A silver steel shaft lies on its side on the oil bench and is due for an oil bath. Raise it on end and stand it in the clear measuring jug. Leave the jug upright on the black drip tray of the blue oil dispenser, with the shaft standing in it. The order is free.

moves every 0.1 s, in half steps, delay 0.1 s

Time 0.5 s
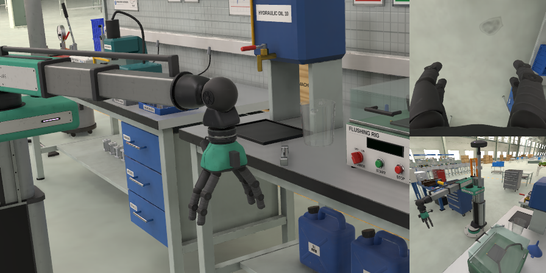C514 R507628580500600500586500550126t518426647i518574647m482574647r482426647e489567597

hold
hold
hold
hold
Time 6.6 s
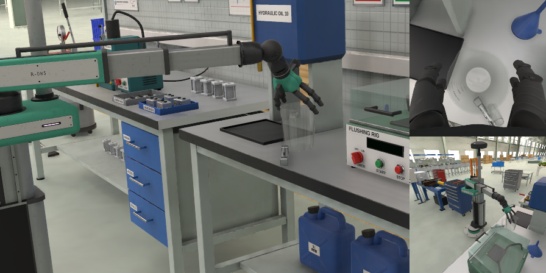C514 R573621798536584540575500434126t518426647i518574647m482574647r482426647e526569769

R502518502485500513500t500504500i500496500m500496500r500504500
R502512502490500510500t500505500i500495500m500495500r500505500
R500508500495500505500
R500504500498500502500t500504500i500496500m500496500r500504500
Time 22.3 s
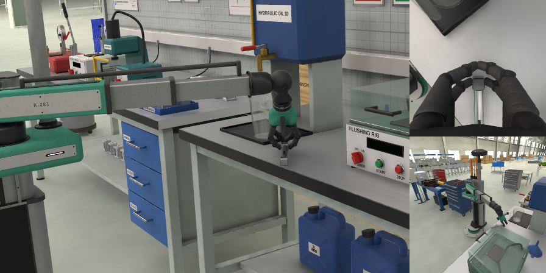C514 R558645787505591542599500488000t518495646i518505646m482518646r482484646e530588758

R500444500e501456494
R500446498e501456496
R498448500496500501500e500458498
R498450500e500458502
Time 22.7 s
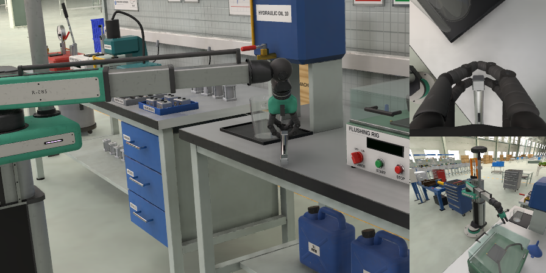C514 R558635786505590543599500488000t518495646i518505646m482518646r482484646e530578757

R500448500e500458500
R500448500e500458500
R500448500e500458502
R500448500e500458500
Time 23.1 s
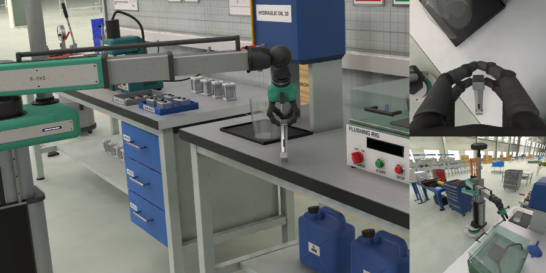C514 R558625786505590543599500488000t518495646i518505646m482518646r482484646e530568757

R500448500e500458502
R500448500e500458502
R500446500e500458500
R498446500e500458500
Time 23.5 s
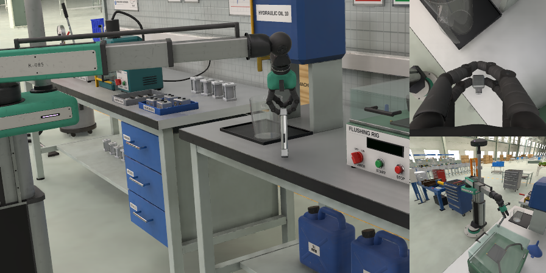C514 R558615787505590543599500488000t518495646i518505646m482518646r482484646e530558757

R498448500e500456500
R500450500e500458502
R500456500e501458506
R500466500e501462506
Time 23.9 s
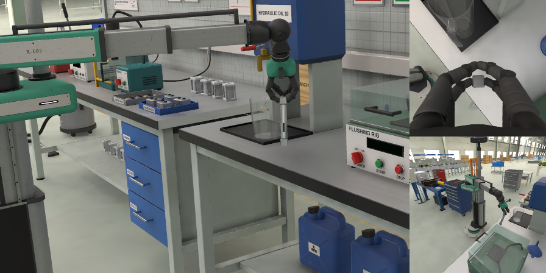C514 R558605787505590543599500488000t518495646i518505646m482518646r482484646e530548758

R498482500e499480504
hold
hold
R500500500
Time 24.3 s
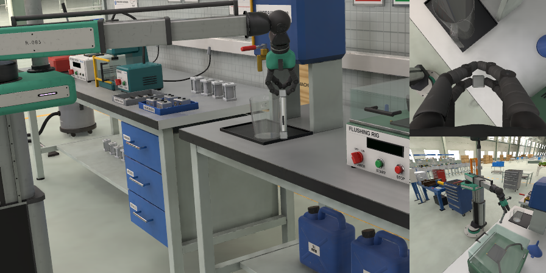C514 R558602787505591542599500488000t518495646i518505646m482518646r482484646e530546758

hold
hold
hold
hold
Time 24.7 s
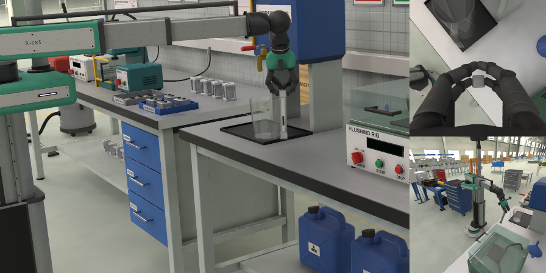C514 R558602787505591542599500488000t518495646i518505646m482518646r482484646e530546758

hold
R500496500502500498500
R499490504508500500500
R497484507514500499500
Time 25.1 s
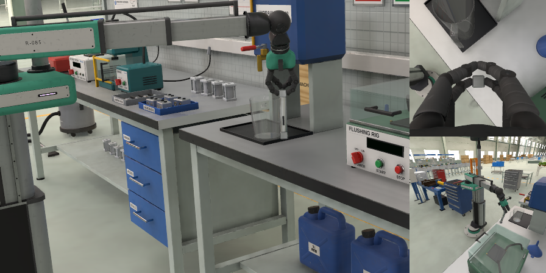C514 R558601787505590543599500488000t518495646i518505646m482518646r482484646e530546757

R496478509521500498500
R494470511527500495500
R493460513534500494500
R493452517538502495500
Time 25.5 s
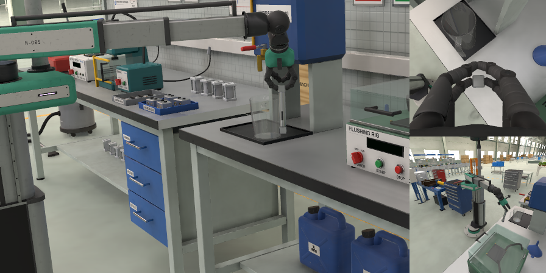C514 R557595790507581559599500488000t518495646i518505646m482518646r482484646e527545750

R494444521540502495500
R494440523540500495500
R492436523540500495500
R491432527540500495500
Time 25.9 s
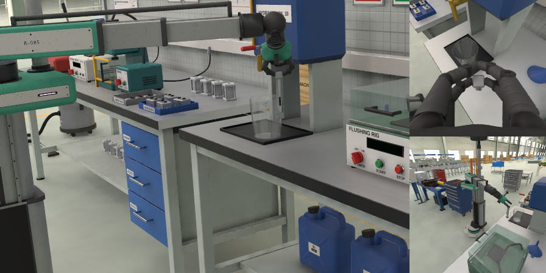C514 R556582795510560580599500487000t518495646i518505646m482518646r482484646e524545744

R490430529540502493500
R492432531536502495500
R490436533533500496500
R490444541529500495500
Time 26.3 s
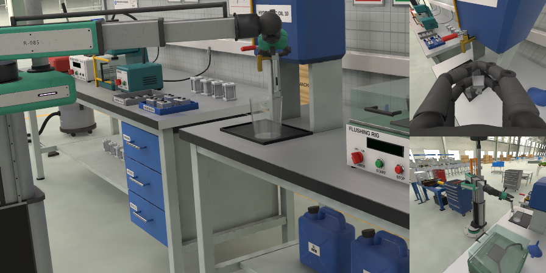C514 R554567802513535593599500486000t518495646i518505646m482518646r482484646e521545744

R489454549523502496500
R487470559514502499500
R485488566506502499500
R487510569496502501500
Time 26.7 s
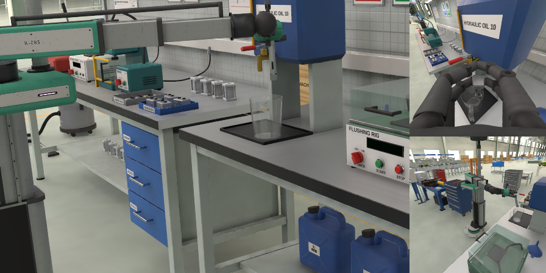C514 R552559814514522597599500485000t518495646i518505646m482518646r482484646e517545754

R487526567487502502500
R489532557484502501500
R492532543483502503500
R494526531487500504500
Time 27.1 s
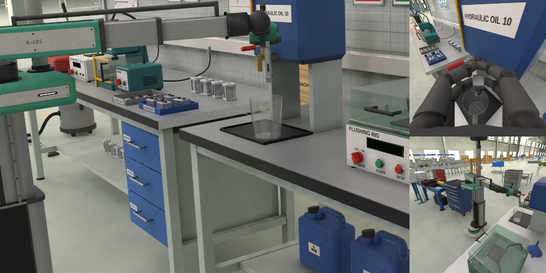C514 R549565828515531594599500484000t518495646i518505646m482518646r482484646e515545767

R496520524489500502500
R497516516492500500500
R496510509
R499504504498500500500
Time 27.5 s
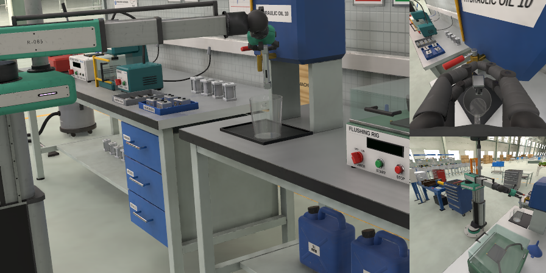C514 R548569833515539591599500484000t518495646i518505646m482518646r482484646e514546772

hold
hold
R498498500
hold
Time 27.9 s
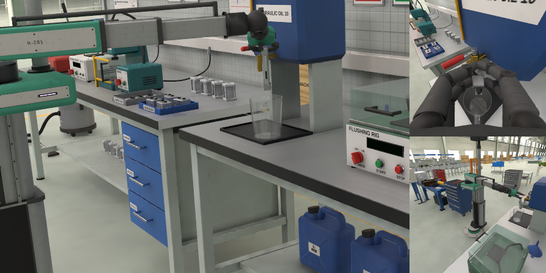C514 R548570833515539591599500484000t518495646i518505646m482518646r482484646e514546772

hold
hold
hold
hold
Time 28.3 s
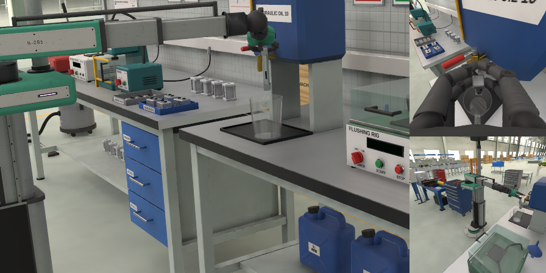C514 R548570833515539591599500484000t518495646i518505646m482518646r482484646e514546772

R500502500498500502500
R500506502496500501500
R501512504492500500500
R501518506487500502500
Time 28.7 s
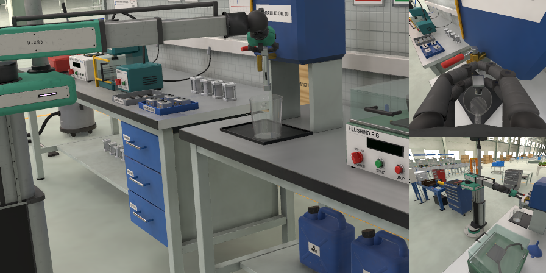C514 R548571833515541590599500484000t518495646i518505646m482518646r482484646e515546773

R500524508485500503500
R500528510485500503500
R500530508483500503500
R500528508483500503500
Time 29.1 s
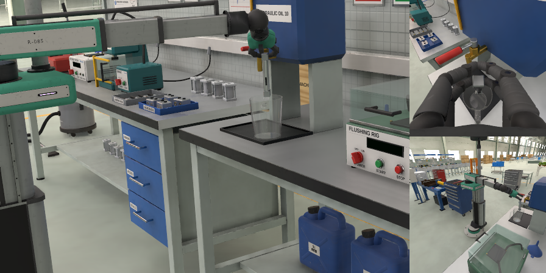C514 R548577835514551585599500484000t518495646i518505646m482518646r482484646e516546778

R500526508486500501500
R500526508486500501500
R500522508486502501500
R501516506487500502500
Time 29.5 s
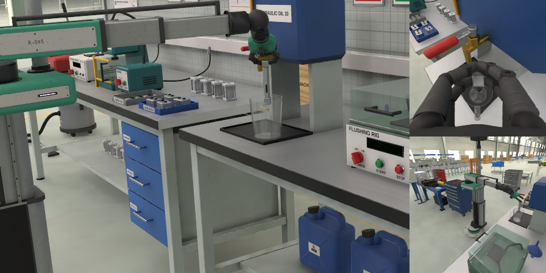C514 R549583837513561578599500484000t518495646i518505646m482518646r482484646e516546783

R499514504491500502500
R501512504493500503500
R499508504494500501500
hold
